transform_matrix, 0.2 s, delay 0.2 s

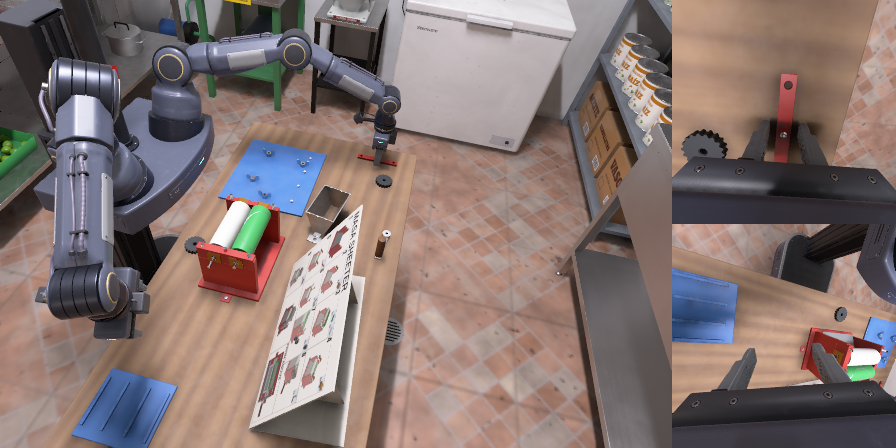R 355 -492 205, -15 40 -91, -31 85 42, 72. L 658 364 4, 0 0 -100, -4 100 0, 36. Base. Camera 766 -819 933, -13 67 -73, 96 27 8
right matrix: -0.939 -0.311 -0.147 0.355 -0.344 0.852 0.396 -0.492 0.002 0.422 -0.907 0.205; gripper: 0.072
left matrix: -0.999 -0.045 0.000 0.658 -0.045 0.999 0.001 0.364 0.000 0.001 -1.000 0.004; gripper: 0.036
base: 0.000 0.000 0.000

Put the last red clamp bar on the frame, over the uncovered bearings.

right matrix: -0.939 -0.312 -0.147 0.354 -0.344 0.852 0.394 -0.492 0.002 0.421 -0.907 0.206
left matrix: -0.999 -0.045 0.001 0.658 -0.045 0.999 0.002 0.365 -0.001 0.002 -1.000 0.004; gripper: 0.000
